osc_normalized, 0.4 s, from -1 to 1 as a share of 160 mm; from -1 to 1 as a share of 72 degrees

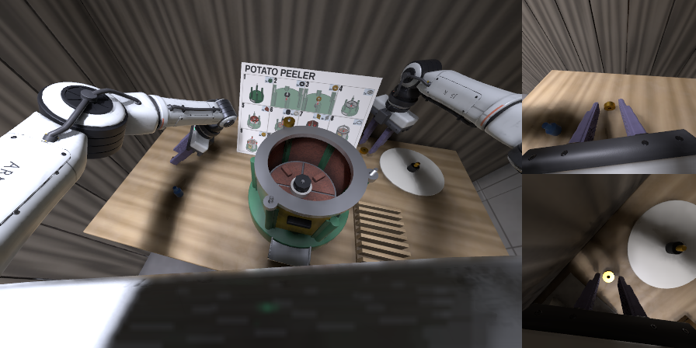R 575 -430 42, 0 0 -100, -94 -33 0, 42. L 562 279 42, -2 77 -64, 100 3 0, 45. Base. Head -3 56. Camera 141 -4 524, 56 -3 -83, -5 -100 0

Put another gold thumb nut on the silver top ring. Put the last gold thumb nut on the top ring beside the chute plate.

[0.002, 0.000, -0.016, 0.000, 0.000, 0.000, 0.35, 0.000, 0.000, 0.000, 0.000, 0.000, 0.000, 0.29, 0.000, 0.000, 0.000, 0.000, 0.000]
